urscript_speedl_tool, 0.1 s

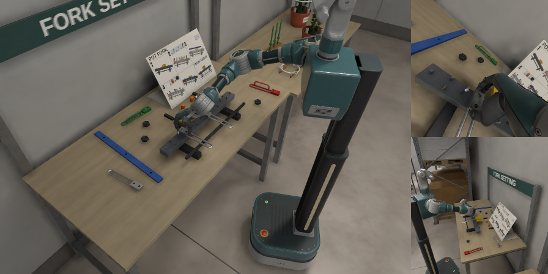R -101 996 1061, 0 100 0, -80 0 60, 43, tips 15 17 124, 24 76 126, 7 76 125, -10 42 56, -22 42 51. Base. Camera 1074, 0 70 71, 100 0 0

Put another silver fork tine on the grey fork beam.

speedl(in_tool([0.000, 0.000, 0.000, 0.00, 0.00, 0.00]), a=5)
rq_move(179)
set_thumb([-0.047, -0.335, 0.150])
set_index([0.014, 0.172, 0.052])
set_middle([0.017, 0.167, 0.067])
set_ring([0.000, 0.000, 0.000])
set_little([0.000, 0.000, 0.000])
set_base([0.000, 0.000, 0.00])
